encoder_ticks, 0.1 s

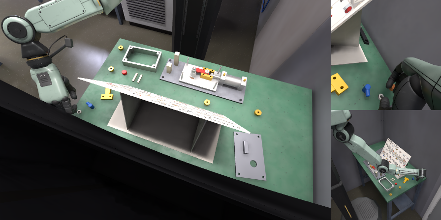R joints 39 35 53 38 -78 -79, 645 -286 870, 2 2 -100, 82 57 3, 12, tips 22 34 128, 23 78 130, 8 52 89, -13 49 80. Torso joints 750. Base. Camera 778 136 1405, -37 -14 -92, -33 94 -1
2489,2442,2647,2479,1163,1152,12,22,34,128,23,78,130,8,52,89,-13,49,80,750,0,0,2048

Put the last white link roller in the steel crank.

2491,2435,2660,2480,1157,1153,12,22,34,128,23,77,130,8,52,89,-13,49,79,750,21,0,2048
